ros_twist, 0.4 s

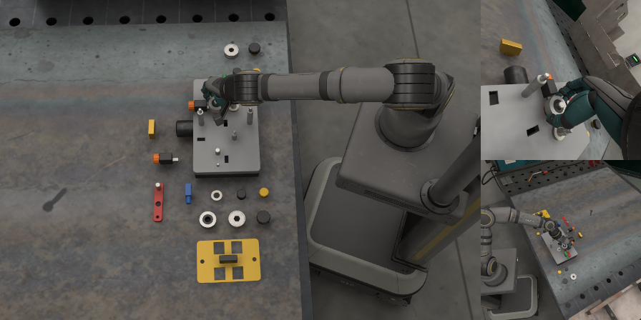R 504 141 71, 0 0 -100, 85 -52 0, 32, tips 13 17 104, 20 61 105, 5 61 105. Base. Camera 216 764 1215, 14 -40 -91, -93 -36 1

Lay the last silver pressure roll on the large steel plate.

twist: {linear: {x: 0.005, y: -0.007, z: 0.069}, angular: {x: 0.00, y: 0.00, z: 0.01}}
gripper: {position: 0.017}
thumb: {thumb_x: -0.002, thumb_y: 0.002, thumb_z: 0.001}
index: {index_x: 0.000, index_y: -0.002, index_z: 0.000}
middle: {middle_x: 0.000, middle_y: -0.003, middle_z: 0.001}
cmd_vel: {linear: {x: 0.000, y: 0.000}, angular: {z: 0.000}}
